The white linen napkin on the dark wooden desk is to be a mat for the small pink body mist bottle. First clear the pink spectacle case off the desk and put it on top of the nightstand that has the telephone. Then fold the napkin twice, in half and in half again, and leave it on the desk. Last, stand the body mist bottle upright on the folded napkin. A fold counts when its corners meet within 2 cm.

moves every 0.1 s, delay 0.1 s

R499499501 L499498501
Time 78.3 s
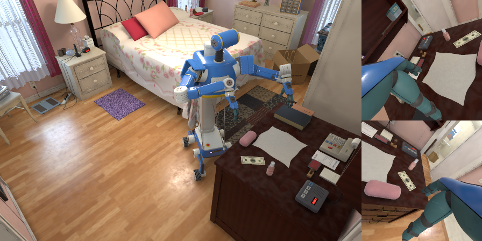C542 R586771569500600500525500403096t515488623i521606624m504606625e497736582 L680761593500600500476500597096t515512623i521394624m504394625e703762676

R502500499500498500500
R507503497500496500500
R516507494500491500500
R525512492500487500500
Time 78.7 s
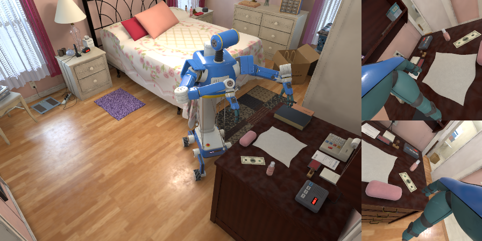C542 R587772569500600500527500404096t515488623i521606624m504606625e498737582 L680760593500600500476500597096t515512623i521394624m504394625e703762676

R531514489500484500500
R534516488500482499500
R534517488499482499500
R532518489499482499500
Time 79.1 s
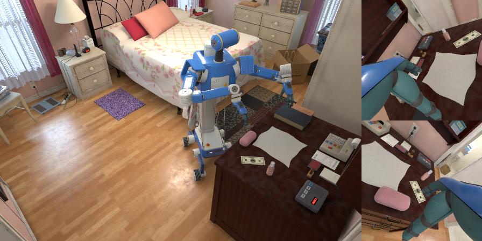C542 R602779563499600501550501413096t515488623i521606624m504606625e505741580 L680761593500600500476500597096t515512623i521394624m504394625e703762676

R528519490499482499500
R525521491500482499500
R520528492500487499500
R517536494500494499500
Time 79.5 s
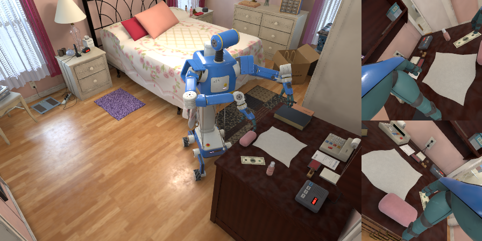C542 R612786560500600500568500427096t515488623i521606624m504606625e511746580 L680761593500600500476500597096t515512623i521394624m504394625e703762676

R511534496
R505526499
R500514500
R498505501
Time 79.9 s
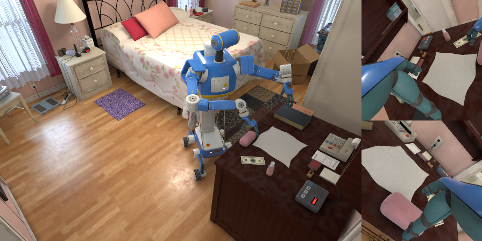C542 R618801558500600500572500430096t515488623i521606624m504606625e516753580 L680761593500600500476500597096t515512623i521394624m504394625e703762676

hold
hold
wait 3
R498497501
R497496501
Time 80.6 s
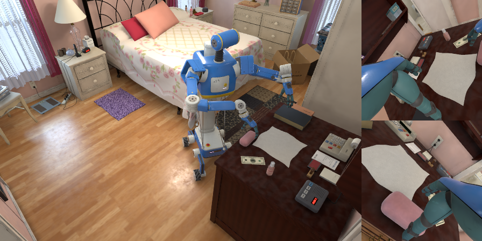C542 R618801558500600500572500430096t515488623i521606624m504606625e515754580 L680760593500600500476500597096t515512623i521394624m504394625e703762676

hold
hold
hold
R499508501500499500500t500505501i500495501m500495500
R499518501
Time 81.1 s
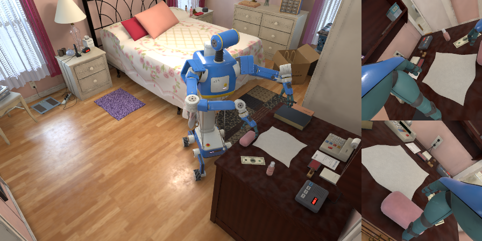C542 R617801558500600500572500430096t515488623i521606624m504606625e515753580 L680760593500600500476500597096t515512623i521394624m504394625e703762676

R499530501500499500500m500495500e503519503
R500534501500499500500t500506501i500496501m500499500e503521504
R500532502500499500500t500501500i500499500m500499500e503519504
R499522501e502513503
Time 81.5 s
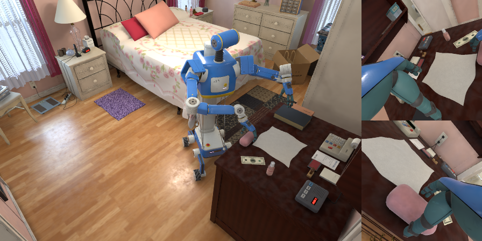C542 R618814558500600500573500432090t515495625i521599626m504601625e515760581 L680760593500600500476500597096t515512623i521394624m504394625e703762676

R499512501t500498500i500502500e501508502
R499503501i500501500e501504501
hold
hold
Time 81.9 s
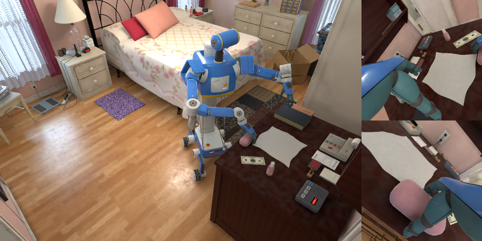C542 R618818558500600500573500432092t515493624i521601626m504601625e516763582 L680760593500600500476500597096t515512623i521394624m504394625e703762676

Rt500506500i500495500m500494500
Rt500511500i500489500m500488500
Rt500511500i500489500m500488500
Rt500510500i500490500m500488500
Rt500510500i500490500m500488500
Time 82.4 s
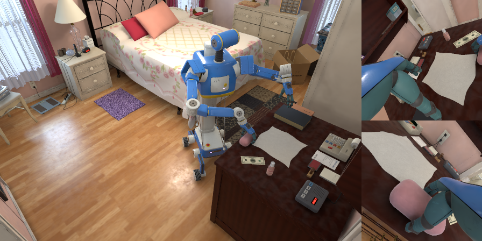C542 R618818558500600500573500432072t515503625i521590626m504591625e516763582 L680760593500600500476500597096t515512623i521394624m504394625e703762676

Rt500499500i500499500m500499500
Rt500509500i500497500m500499500
Rt500521499i500491500m500496499
Rt501529497i500485499m500492499
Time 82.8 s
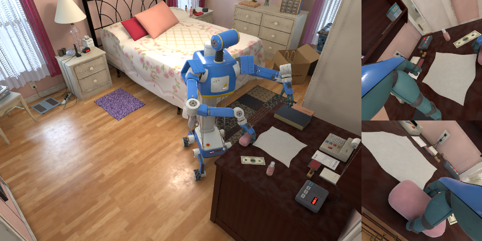C542 R618818558500600500573500432066t515505625i521587626m504587626e516763582 L680760593500600500476500597096t515512623i521394624m504394625e703762676

R499498501500499500500t501526497
Rt502527496i499482498m500489498
hold
hold
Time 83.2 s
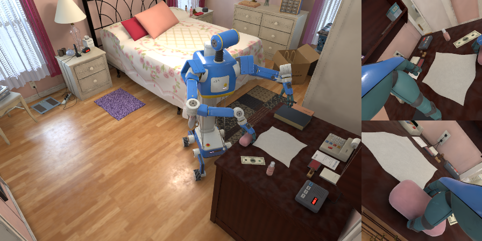C542 R618818558500600500574500432064t515507625i521586626m504587625e516763582 L680760593500600500476500597096t515512623i521394624m504394625e703762676

hold
R499490501 L495500501e501498502
R498479501 L490502501e502495504
R497464501 L485505501e502492503
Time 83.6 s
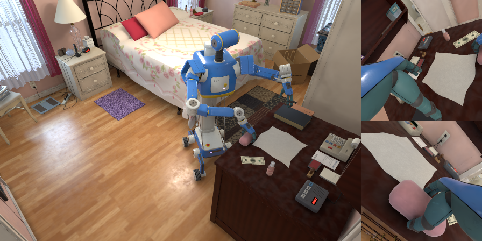C542 R618816558500600500574500432064t515507624i521586625m504586625e515763582 L679761593500600500476500597096t515512623i521394624m504394625e703762676

R494454502 L480507501e501496501
R485449504500503500500 L475509502
R474453507500505500500 L470511501
R461464510500510500500 L467513501
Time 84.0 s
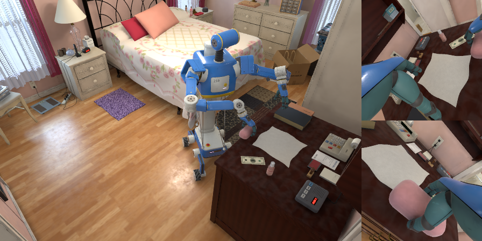C542 R614798559500600500572500430064t515507624i521586625m504586625e513754580 L671765593500600500476500597096t515512623i521394624m504394625e703760677

R451476512500513500500 L467513501
R445486513500515500500 L466514501
R444491514500515500500 L467513501
R444494514501514500500 L467513501e497498485
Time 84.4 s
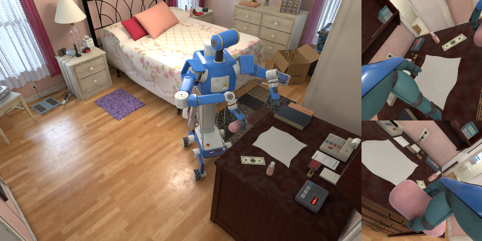C542 R597790563500600499560499420064t515507624i521586625m504586625e497747582 L659770593500600500476500597096t515512623i521394624m504394625e702763671

R444494514501514500500 L468513501e497495485
R444494514500514501500 L469513501e495501482
R444494514500514501500 L470513502
R447495513501514500500 L474511502
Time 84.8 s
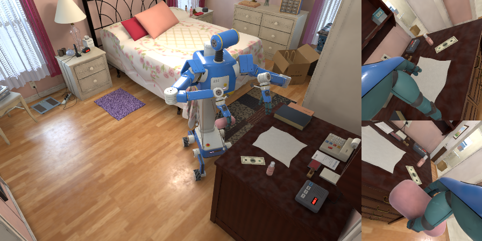C542 R572787569500600499541499409064t515507624i521586625m504586625e479744590 L645777593500600500476500597096t515512623i521394624m504394625e700763664

R451495512501513500500 L479508501e493500485
R463496510500509501500 L485505501e498494491
R475497507500506501500 L491503501e500492495
R488498504 L496501501
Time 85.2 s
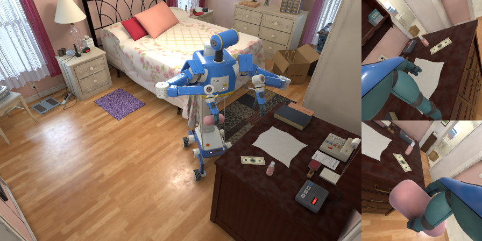C542 R555786573501600500527499404064t515507624i521586625m504586625e464738601 L637781593500600500476500597096t515512623i521394624m504394625e697763658

hold
L500499501
Rt500527497i500483499
R500498501
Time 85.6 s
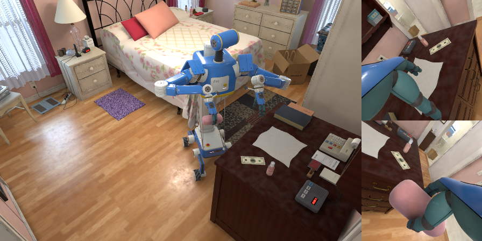C542 R552786573500600500525500403064t515507624i521586625m504586625e461737603 L636781593500600500476500597096t515512623i521394624m504394625e698762658

hold
hold
R501498501 L500498502
hold
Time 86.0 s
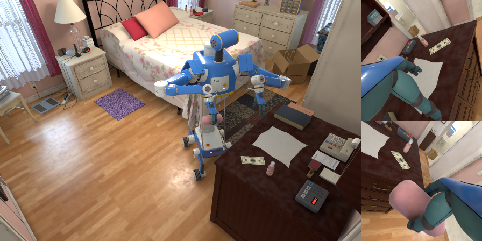C542 R552786573500600500525500403064t514507624i521586626m504586625e461737603 L636781593500600500476500597096t515512623i521394624m504394625e697763658

hold
L500498501
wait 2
Rt502528497 B499498498
B497492493
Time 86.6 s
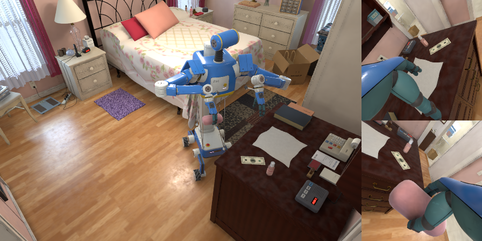C542 R552786573500600500525500403064t514507624i521586626m504586625e462737603 L636781593500600500476500597096t515512623i521394624m504394625e698762658

B495483485
B492473476
B488464468
B485456462
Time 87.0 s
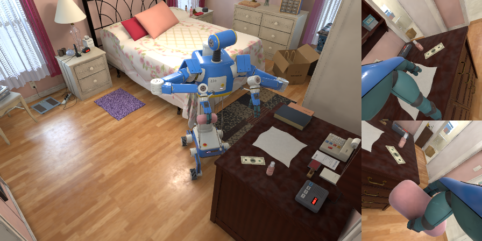C542 R539786575499600500520500402064t515507624i521586626m504586625e451737608 L624781590499600500481500598096t515512623i521394624m504394625e689762652

B483449456
B481444450
B479440446
B477437443
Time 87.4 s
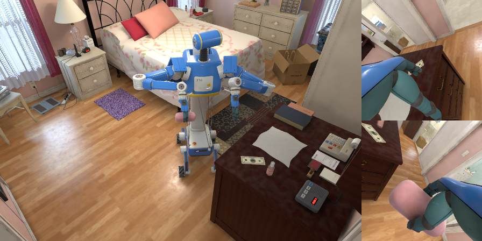C542 R498786582500600500506500400064t515507624i521586626m504586625e418737626 L584781586500600500494500600096t515512623i521394624m504394625e660762639

B476434440
B476434440
B476434441
Rt503528497 B477435441
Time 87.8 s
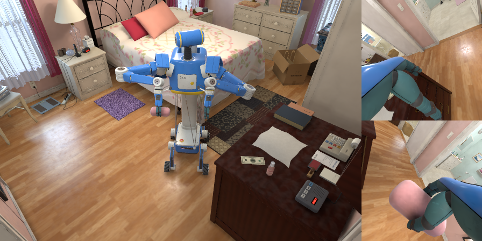C542 R450786600500600500489500401064t515507624i521586626m504586625e381737655 L536781589500600500512500599096t515512623i521394624m504394625e621762628

B478439444
B480444449
B482449454
B485456460
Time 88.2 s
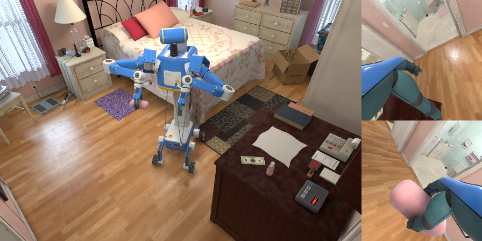C542 R409786623500600500473500404064t516507625i521586626m504586625e349737690 L492781598501600500527500596096t515512623i521394624m504394625e582762623

B488463467
B491472475
B494480482
B497490491
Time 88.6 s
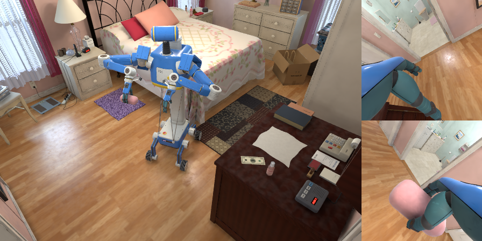C542 R388786639500600500465500407064t516507625i521586626m504586625e333738712 L468781607501600500536500593096t515512623i521394624m504394625e558762624

B500495495
B502491490
B504481480
B506470470
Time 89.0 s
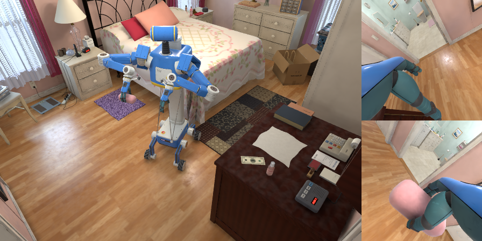C542 R384785642499600500462500408064t516507625i521586626m504586625e329738718 L464781607499600501539500592096t515512623i521394624m504394625e552762624

B507460461
B508452452
L493497505499500499500 B509445444
B510440437
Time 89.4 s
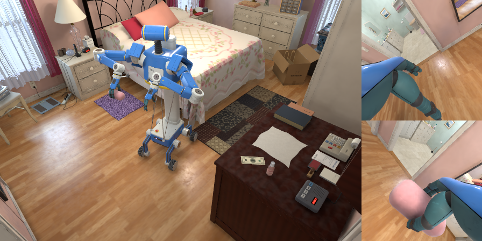C542 R355786657500600500451500413064t516507625i521586626m504586625e313737739 L429781613500600500550500587096t515512623i521394624m504394625e522762618

B511435432
B511433430
B511431428
Rt501527497 B511430427
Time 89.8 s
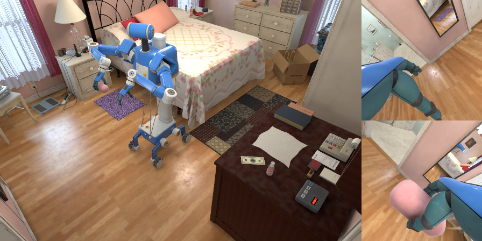C542 R320786684500600500436500423064t516507625i521586626m504586625e291737775 L386781628500600500564500577096t515512623i521394624m504394625e473762616

B511432429
B510435432
B509441437
B509446443
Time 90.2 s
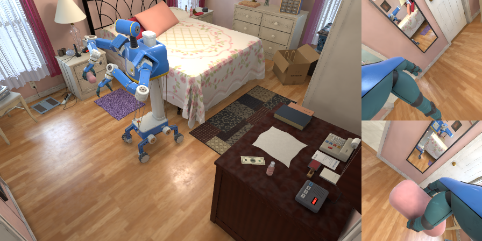C542 R281786729500600500420500440064t516507625i521586626m504586625e275737819 L332781659500600500580500560096t515512623i521394624m504394625e421762625

B508453451
B507461459
B506470469
B505480478
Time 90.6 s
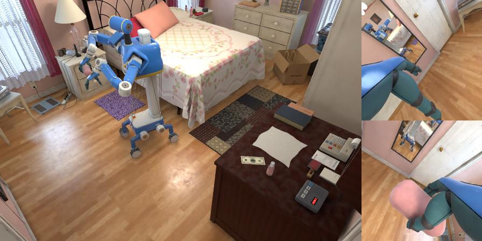C542 R264786760500600500413500451064t516507625i521586626m504586625e270737851 L305781684500600499588500548096t515512623i521394624m504394625e386762638

B502489488
B502495494
B507493490
B514486479
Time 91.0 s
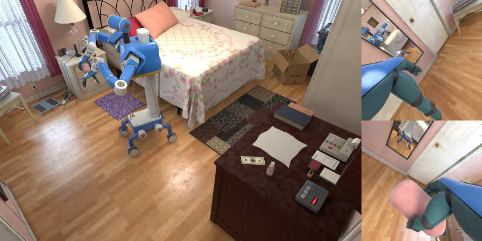C542 R261786767500600500411500454064t516507625i521586626m504586625e269738860 L299781689500600500589500545096t515512623i521394624m504394625e377762643

Rt500527497m501490499 B521477468
R494502507499501499500 B527469458
B533463449
B537458441
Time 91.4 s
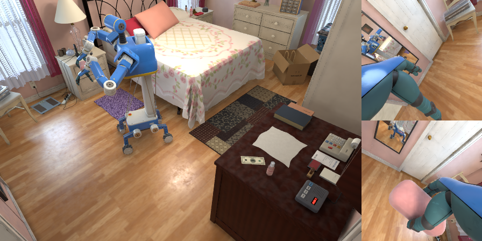C542 R248786783500600500407500465064t515507625i521586626m505586625e267737875 L277781702500600501593500536096t515512623i521394624m504394625e353762649

B540454434
R501499501 B542450430
B545448427
B546446425
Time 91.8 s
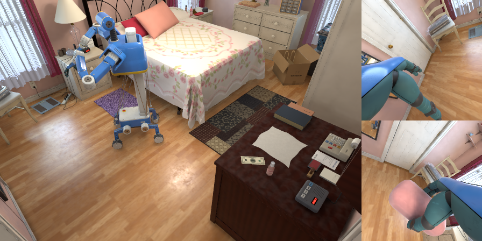C542 R227786821500600500401500484064t515507625i521586626m505587625e264737906 L240781736500600500599500517096t515512623i521394624m504394625e305762667

B545447425
B543449428
B542451431
B539455436
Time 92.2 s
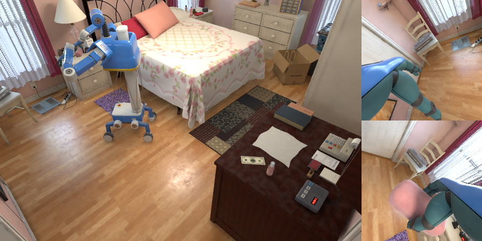C542 R214786861500600500400500503064t515507625i521586626m505587625e267737941 L210781775500600500600500498096t515512623i521394624m504394625e256762699

B535460443
Rt502527497 B529467452
B524474462
B518481471
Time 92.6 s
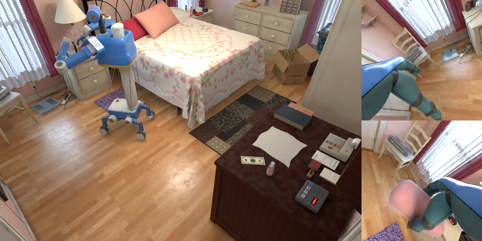C542 R209786899500600499402500519064t515507625i521586626m505587625e275737967 L191781814500600499598500481096t515512623i521394624m504394625e224762730

B511488482
B505495492
B506498495
B514497490
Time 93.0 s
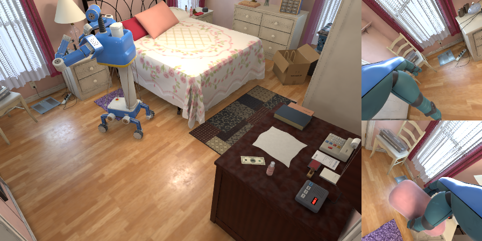C542 R210786911500600499403500525064t515507625i521586626m505586625e278738976 L187781828500600500597500475096t515512623i521394624m504394625e214762742

B524494482
Rt503527497 B534491474
B543488468
B551486462
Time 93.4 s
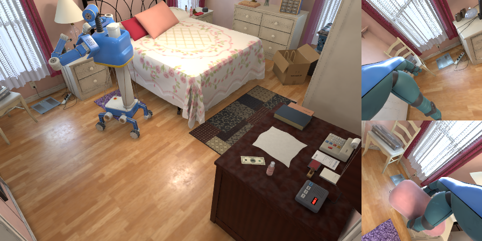C542 R204786921500600500405500531064t516507625i521586626m505586625e277738982 L176781840500600501595500469096t515512623i521394624m504394625e201762752

B556485458
B561484454
B565482450
B567481448
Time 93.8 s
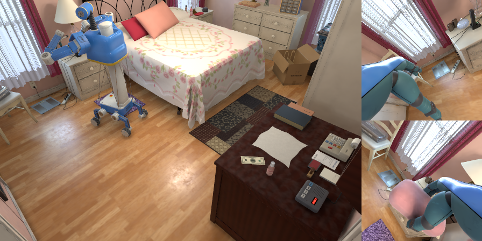C542 R194786948500600500410500543064t516507625i521586626m505586625e274738997 L155781870500600500590500457096t515512623i521394624m504394625e170762778

B567481449
B567481449
B564482451
B559483454
